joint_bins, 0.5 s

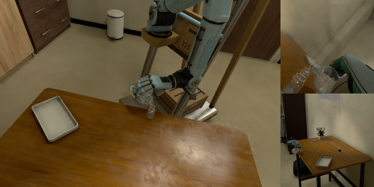R joints -73 49 2 133 89 -83 -3, 561 258 62, 67 -22 -71, 70 -12 70, 48, tips 17 14 124, 21 76 125, 3 78 125, -12 80 122, -28 76 109. Torso joints 524. Camera 880 635 576, -45 -55 -71, -83 55 10

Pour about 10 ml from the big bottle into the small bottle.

128 128 128 128 128 128 126 89 128 128 128 128 128 128 128 128 128 128 128 128 128 128 128 128
